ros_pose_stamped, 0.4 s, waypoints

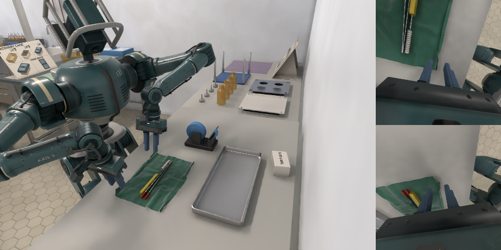R 361 -185 919, -6 24 -97, -97 -26 0, 30. L 307 17 918, 7 -24 -97, -96 -27 0, 28. Base. Camera 933 -485 1440, -57 67 -48, 77 63 -5
right_pose: {position: {x: 0.3614, y: -0.1847, z: 0.9186}, orientation: {x: -0.788, y: 0.603, z: 0.099, w: 0.076}}
right_gripper: {position: 0.0299}
left_pose: {position: {x: 0.3070, y: 0.0168, z: 0.9178}, orientation: {x: 0.790, y: -0.601, z: 0.100, w: 0.075}}
left_gripper: {position: 0.0278}
base: {forward: 0.0000, left: 0.0000, turn_left: 0.000}

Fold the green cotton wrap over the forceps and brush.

right_pose: {position: {x: 0.3618, y: -0.1842, z: 0.9009}, orientation: {x: -0.788, y: 0.603, z: 0.099, w: 0.076}}
left_pose: {position: {x: 0.3094, y: 0.0168, z: 0.9006}, orientation: {x: 0.790, y: -0.601, z: 0.100, w: 0.074}}
